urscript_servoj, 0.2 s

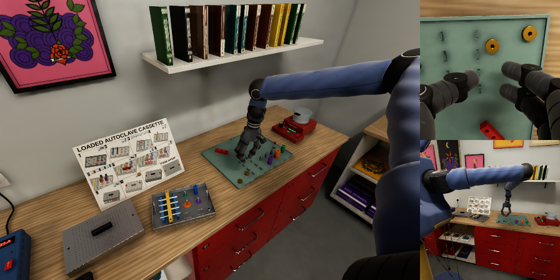R joints 109 61 -126 97 -68 10 29, 737 -527 106, 0 7 -100, -10 99 7, 26, tips 0 -25 177, 15 23 178, -15 23 178. Torso joints 782. Base. Camera 136 -46 754, 74 -34 -59, -42 -91 0
servoj([1.9073, 1.0624, -2.1962, 1.6864, -1.1857, 0.1749, 0.4987])
rq_move(212)
set_thumb([0.000, -0.025, 0.177])
set_index([0.015, 0.023, 0.178])
set_middle([-0.015, 0.023, 0.178])
set_torso([0.782])
set_base([0.000, 0.000, 0.0000])

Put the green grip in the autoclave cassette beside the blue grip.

servoj([1.9199, 1.0850, -2.2284, 1.5851, -1.2012, 0.1972, 0.3063])
set_torso([0.784])
set_base([0.000, 0.000, 0.0003])
